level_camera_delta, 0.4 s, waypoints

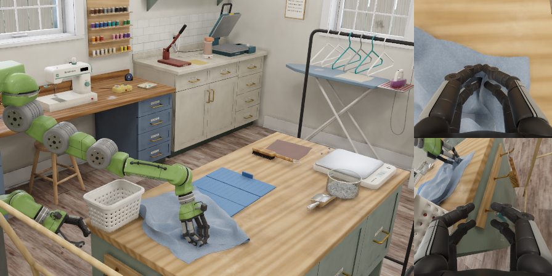R -404 988 1491, 85 53 -1, -31 48 -82, 28, tips 19 -22 146, 18 22 147, -18 22 147, -18 -22 147. L 19 996 1517, 33 88 -33, -70 0 -71, 0, tips 18 5 148, 18 -8 149, -18 -10 148, -18 9 148. Camera 1924, 2 36 93, 100 -5 0

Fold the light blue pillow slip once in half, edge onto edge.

R500500500500500500501t500500500i500500500m500500500r500500500 L500501500500500500501t500474484i500538474m500536476r500464476
